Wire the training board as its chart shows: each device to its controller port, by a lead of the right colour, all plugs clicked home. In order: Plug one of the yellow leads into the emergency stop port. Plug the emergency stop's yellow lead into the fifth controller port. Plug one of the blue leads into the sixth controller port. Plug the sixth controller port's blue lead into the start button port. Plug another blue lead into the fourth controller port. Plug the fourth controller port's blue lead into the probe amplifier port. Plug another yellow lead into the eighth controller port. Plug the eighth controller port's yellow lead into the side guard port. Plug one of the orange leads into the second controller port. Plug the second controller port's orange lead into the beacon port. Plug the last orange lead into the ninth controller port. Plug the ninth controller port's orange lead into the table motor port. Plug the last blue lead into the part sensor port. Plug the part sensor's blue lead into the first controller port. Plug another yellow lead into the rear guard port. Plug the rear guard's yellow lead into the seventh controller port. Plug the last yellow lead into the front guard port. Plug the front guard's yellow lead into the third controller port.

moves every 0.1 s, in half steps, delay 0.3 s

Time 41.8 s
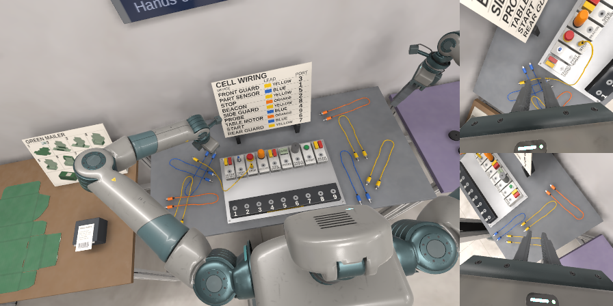C562 R624721406471596496557521579026e670658327 L435747380492598518569519430027e381648316

L465538506491572541500e509540521
L465540506489570541500e513534524
L469540506485570542500e515540526
L469542506482568544500e519538529
L471546504480566544500e517550526
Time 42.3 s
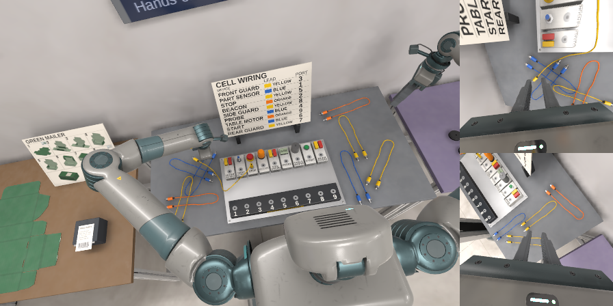C562 R624721406471596496557521579026e670658327 L426754382476594524515528405027e381654319

L471548506481564542500e517548524
L468552510484552534500e517542522
L468556512487538527500e514546518
L472552511492520515500e505548509
L477540509e500546500
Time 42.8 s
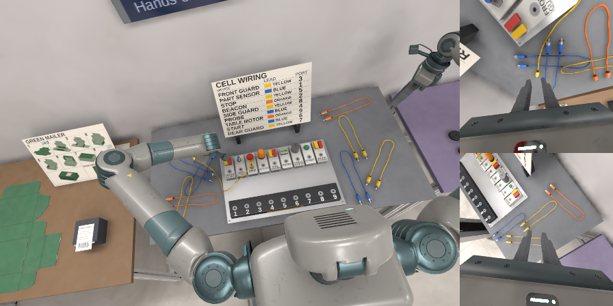C562 R624721406471596496557521579026e670658327 L420764384460587528460511409027e384663324

L485526506e498532498
L490514503e498520498
hold
hold
hold
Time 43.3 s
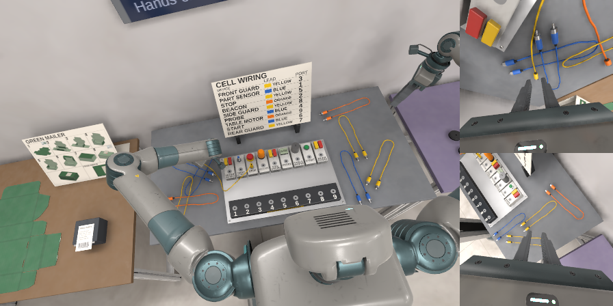C562 R624721406471596496557521579026e670658327 L415774387455584530445500417027e386672326

hold
L491514505500502500500
L483530510
L474546517500504500500
L471552519
L472548517
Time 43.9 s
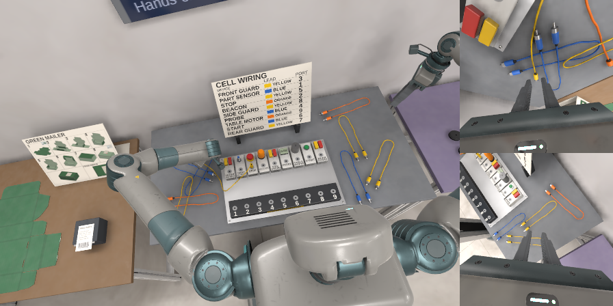C562 R624721406471596496557521579026e670658327 L414775387455584530445500417027e385673325

L478536511
L487522504
L496512501
hold
hold
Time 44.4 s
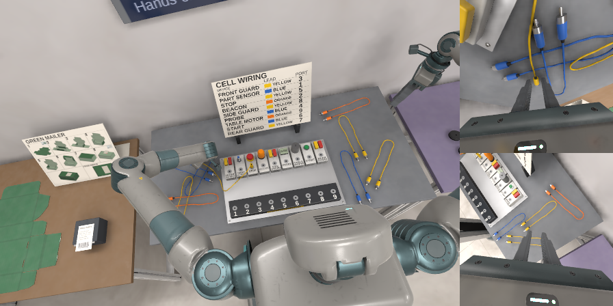C562 R624721406471596496557521579026e670658327 L409785391455584530443500418027e386679325

hold
L498502498500500500473
hold
hold
hold
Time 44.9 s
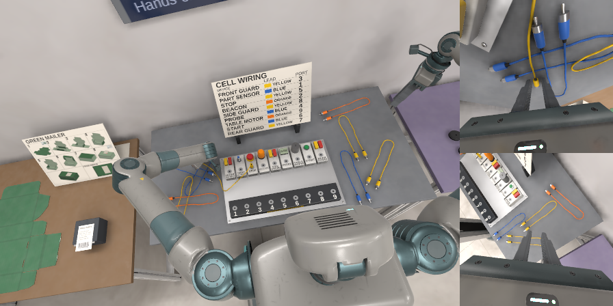C562 R624721406471596496557521579026e670658327 L408787391455584531443500418027e386680326

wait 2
L498486498
L500466498
L505428495502500498500
L514398488503498492500e478438481
L533380476505496480500
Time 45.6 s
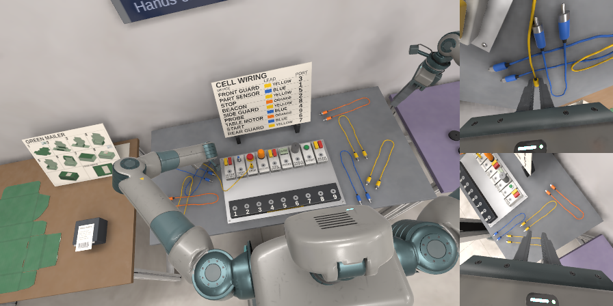C562 R624721406471596496557521579026e670658327 L408786391455584531443500418014e386680326

L555380465504492466500
L577398453504488454500
L590420443503486446500
L601442436503484444500
L607454433501484442500e466498447
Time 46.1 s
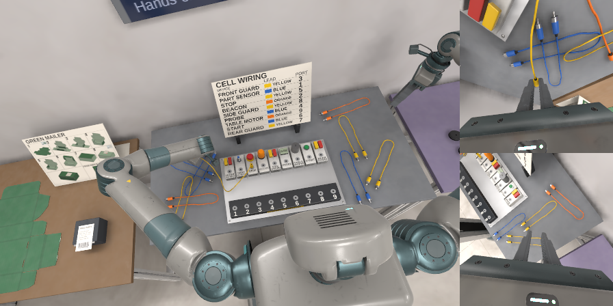C562 R624721406471596496557521579026e670658327 L413767388463587532445507417014e380668319

L614464432497484441500e473502456
L616468430495484441500e475510459
L616474428493484441500e477514461
L616476428491484442500
L616480430489484442500
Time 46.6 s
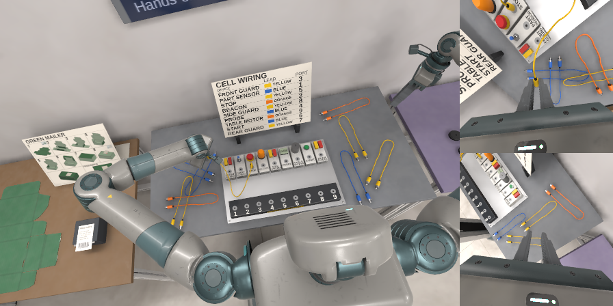C562 R624721406471596496557521579026e670658327 L434754376495595532462528412014e371664307

L616480432487486442500
L617482434485486442500
L615482436483488443500
L615482440479488443500e499534496
L614482442479488445500e502536502
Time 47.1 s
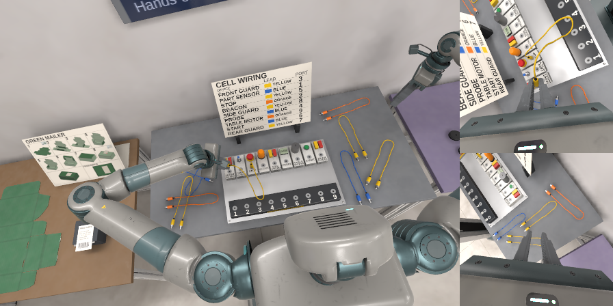C562 R624721406471596496557521579026e670658327 L458749361530591528485533407014e367668300

L613484448477490445500e509542511
L613484448475490446500e510548515
L616492444474492448500e517558524
L617504436474494450500e524570529
L612542426481496461500e533602528
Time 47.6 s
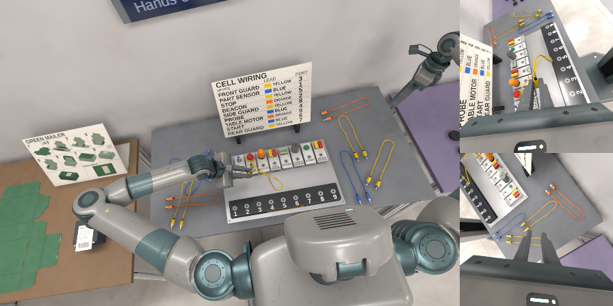C562 R624721406471596496557521579026e670658327 L483745349562576520505521402014e367676298

L598580424485498474500
L575604437
L550606458
L527586479
L513562492
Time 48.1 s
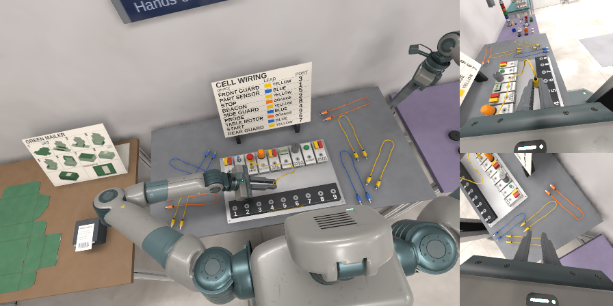C562 R624721406471596496557521579026e670658327 L506750336582556512513502401014e372693304

L504536497
L502520498
Le503498506
hold
hold
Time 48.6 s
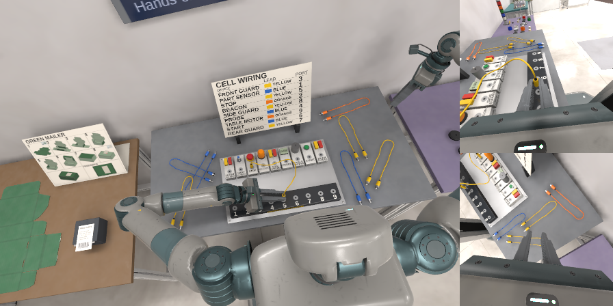C562 R624721406471596496557521579026e670658327 L513767331583554511513500401014e377710303

hold
L499506496
L499512496
L499518496
L498520498
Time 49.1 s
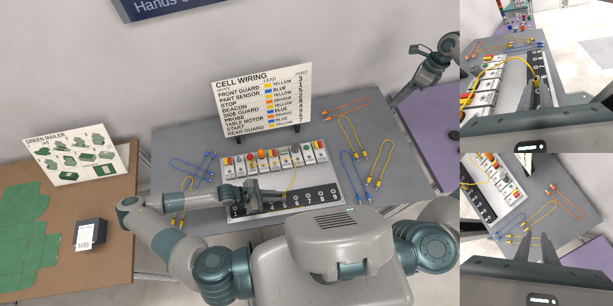C562 R624721406471596496557521579026e670658327 L513769331583555511513500401014e378710303

L498522498
L498524498
L498528498
L498532498
L498530498
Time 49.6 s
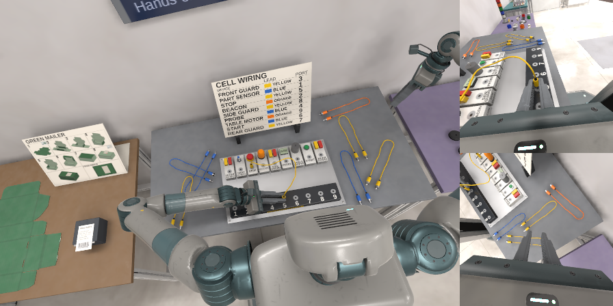C562 R624721406471596496557521579026e670658327 L513773331583555511513500401014e378712303

hold
hold
hold
R493506489 L498510498
R487516476498502500500 L499502496499500506510
R474534454490506497500 L497500496
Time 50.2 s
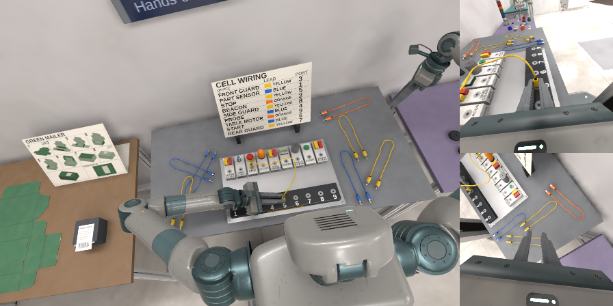C562 R624721406471596496557521579026e670658327 L513775331585552511513500401014e379713302

R464546435483512492500
R454558418472520484500
R449566407464526479500 L496496498
R446570404459530477500e475506537 L488490496
R446572402459530475500e470506543 L476478497
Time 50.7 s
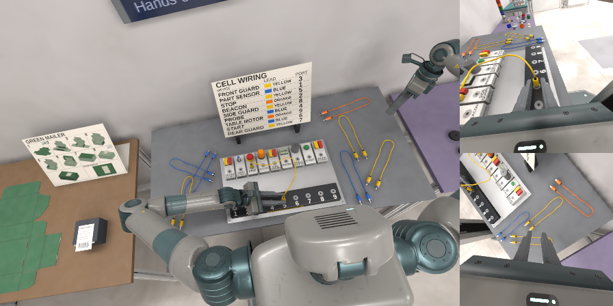C562 R620728398473596492561524575026e671660325 L513775331583554511513500401024e379714302

R446572402459530471500e463506550 L456448494e466430496
R446572400462528469500e459510553 L442418495e455396492
R448570403462528467500 L433392504
R448570405464526467500 L435378516498500500503
R448570405466526463500 L433378534491496505500
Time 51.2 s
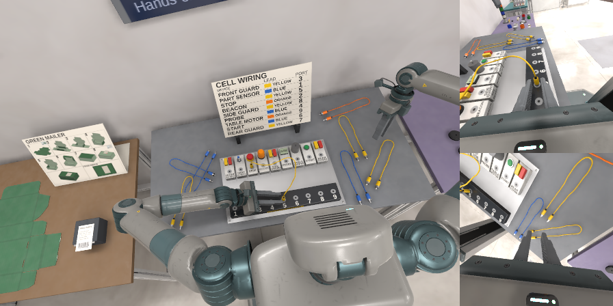C562 R609743379487594468581529552026e667661331 L508770330583554511513501401024e376709301

R448572405469526462500 L432382546483490508500
R450574403469524460500 L422398542474482515500
R454574403471522462500e427540565 L412416529465476520500e474416454
R463572411478518469500e439544551 L403436516461472523500e480430451
R476568420485512478500 L400452509459468525500e484438454
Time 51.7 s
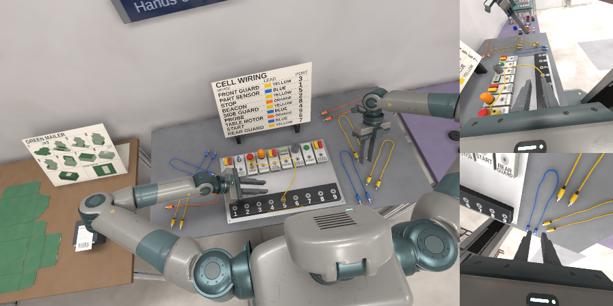C562 R598759358503584446595515528026e657666344 L493746336581558511517495402027e366681297

R490556438 L398462513460464527500
R498540455 L395468521462462527500
R501524476500502500500 L389470530464460530500
R502514486 L387472536464460528500
L384470542466458528500
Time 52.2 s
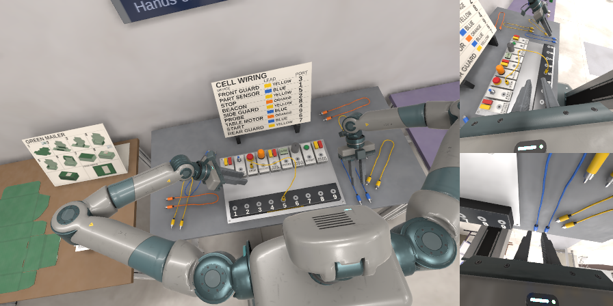C562 R591774341512574434598500518026e646674353 L473734341567574510541474413027e361666285

L383472546468458528500e505464505
L381470547472456531500e509460511
L381470547474454531500e512460518
L381470547476454531500e512464520
L381472547478452531500e513466524
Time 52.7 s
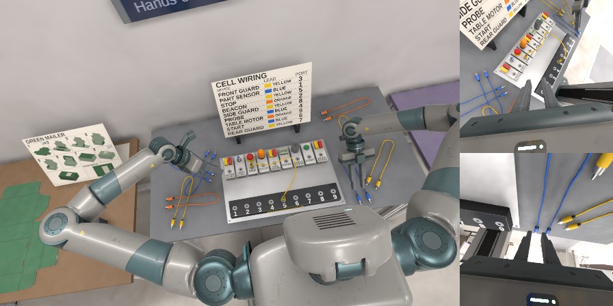C562 R591776339511574434599500517026e646677353 L448728349549587507570465438027e360660280

L379470549480452532500e516464530
L379470549482452532500
L379470549484450532500
L379472547488450535500
L377472549490452533500
